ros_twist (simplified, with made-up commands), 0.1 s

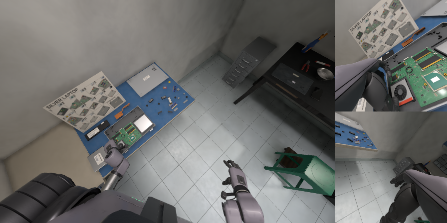R 230 -330 976, 0 0 -100, 100 0 0, 96, tips 15 -12 123, 26 105 124, 5 106 125, -16 106 122, -40 102 103. L 156 380 863, 0 0 -100, -36 -93 0, 32, tips 15 -14 112, 24 -78 112, 5 -44 74, -11 -40 66, -27 -38 59. Base. Head 19 69. Camera 213 18 1709, 34 12 -93, 32 -95 0

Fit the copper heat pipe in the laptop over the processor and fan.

right_twist: {linear: {x: 0.000, y: 0.000, z: 0.000}, angular: {x: 0.00, y: 0.00, z: 0.00}}
right_gripper: {position: 0.096}
right_thumb: {thumb_x: 0.000, thumb_y: 0.000, thumb_z: 0.000}
right_index: {index_x: 0.000, index_y: 0.000, index_z: 0.000}
right_middle: {middle_x: 0.000, middle_y: 0.000, middle_z: 0.000}
right_ring: {ring_x: 0.000, ring_y: 0.000, ring_z: 0.000}
right_little: {little_x: 0.000, little_y: 0.000, little_z: 0.000}
left_twist: {linear: {x: 0.174, y: 0.079, z: 0.038}, angular: {x: 0.11, y: -0.05, z: 0.45}}
left_gripper: {position: 0.019}
left_thumb: {thumb_x: 0.000, thumb_y: -0.041, thumb_z: 0.001}
left_index: {index_x: -0.002, index_y: 0.042, index_z: 0.002}
left_middle: {middle_x: 0.000, middle_y: 0.000, middle_z: 0.000}
left_ring: {ring_x: 0.000, ring_y: 0.000, ring_z: 0.000}
left_little: {little_x: 0.000, little_y: 0.000, little_z: 0.000}
cmd_vel: {linear: {x: 0.000, y: 0.000}, angular: {z: 0.00}}
head: {pan: 0.00, tilt: 0.00}
